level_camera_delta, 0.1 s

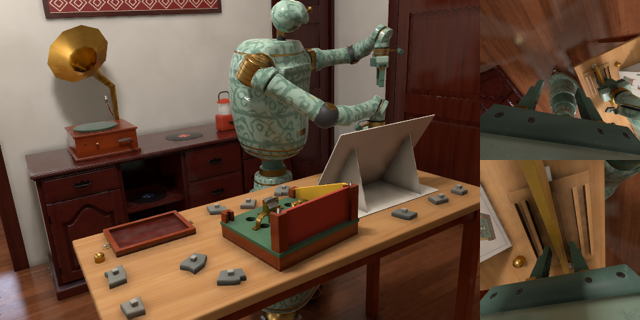R 527 503 1609, 0 100 0, -50 0 87, 34. L 614 233 1841, 0 100 0, -17 0 -99, 62. Base. Camera 555, -2 29 96, 100 6 0

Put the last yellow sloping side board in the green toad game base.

R500500500500501500500 L500500500 B500500500
